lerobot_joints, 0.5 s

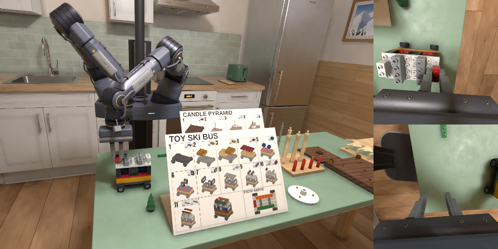R joints -3 50 26 128 -73 40 -6, 310 -61 892, 0 0 -100, 99 16 0, 41. L joints -21 76 13 60 -36 60 53, 549 -80 885, -1 0 -100, 9 -100 0, 14. Torso joints 595. Base. Camera 1311 12 1298, -92 20 -34, 18 98 6
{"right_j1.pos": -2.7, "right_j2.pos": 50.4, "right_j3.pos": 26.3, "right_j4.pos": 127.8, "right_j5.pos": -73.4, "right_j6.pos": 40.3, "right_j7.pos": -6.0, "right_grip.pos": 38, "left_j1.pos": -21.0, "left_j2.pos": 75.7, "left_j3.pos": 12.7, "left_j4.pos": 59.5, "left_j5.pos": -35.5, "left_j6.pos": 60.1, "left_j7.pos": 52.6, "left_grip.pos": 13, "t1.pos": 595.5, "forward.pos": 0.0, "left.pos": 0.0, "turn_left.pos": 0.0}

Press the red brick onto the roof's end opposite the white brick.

{"right_j1.pos": -2.8, "right_j2.pos": 50.4, "right_j3.pos": 26.3, "right_j4.pos": 127.8, "right_j5.pos": -73.5, "right_j6.pos": 40.3, "right_j7.pos": -5.9, "right_grip.pos": 38, "left_j1.pos": -20.1, "left_j2.pos": 75.9, "left_j3.pos": 14.3, "left_j4.pos": 59.7, "left_j5.pos": -37.4, "left_j6.pos": 60.4, "left_j7.pos": 53.4, "left_grip.pos": 0, "t1.pos": 596.0, "forward.pos": 0.0, "left.pos": 0.0, "turn_left.pos": 0.0}
